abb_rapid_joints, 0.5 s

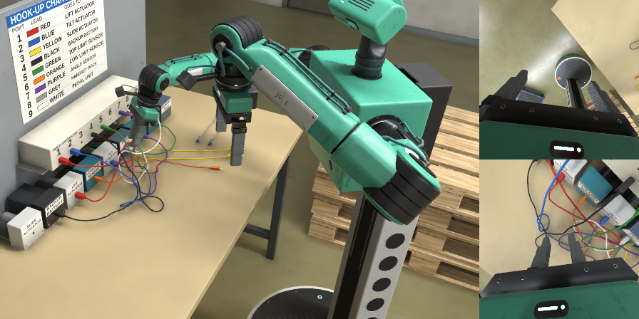R joints 58 56 -56 105 66 -82 26, 629 -324 1023, 32 9 -94, 27 -96 0, 32. L joints 131 52 -94 95 119 -115 49, 505 319 1404, 0 0 -100, 0 -100 0, 110. Torso joints 718. Base. Camera 753 1182 1968, -25 -79 -56, -96 25 8
T_ROB_R: MoveAbsJ [57.6,56.5,-56.0,105.3,66.2,-82.3,26.1], vmax, fine, tool0;
T_ROB_R: g_MoveTo 31.8;
T_ROB_L: MoveAbsJ [130.7,52.4,-93.7,95.1,119.0,-115.3,48.6], vmax, fine, tool0;
T_ROB_L: g_MoveTo 110.0;
Set_torso [717.7];
Set_base [0.0,0.0,0.0];

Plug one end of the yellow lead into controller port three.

T_ROB_R: MoveAbsJ [49.5,70.7,-54.3,112.7,81.9,-72.6,-13.0], vmax, fine, tool0;
T_ROB_L: MoveAbsJ [130.6,52.4,-93.7,95.0,118.9,-115.3,48.5], vmax, fine, tool0;
